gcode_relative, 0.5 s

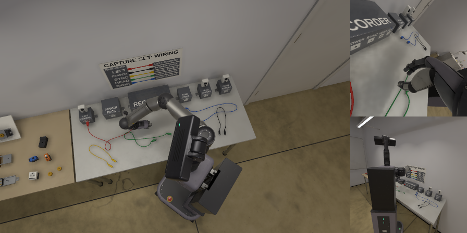R 450 -116 111, 5 -8 -100, -70 -71 3, 27, tips 13 20 105, 20 59 105, 6 59 105, -8 34 55. Base. Camera 17 192 1514, 20 -32 -93, -82 -57 1

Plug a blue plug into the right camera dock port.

G91 G1 X-0.4 Y-0.1 Z0.2 A0.0 B0.0 C0.0 S27.0
M100 (base) -109.7 -102.3 0.2
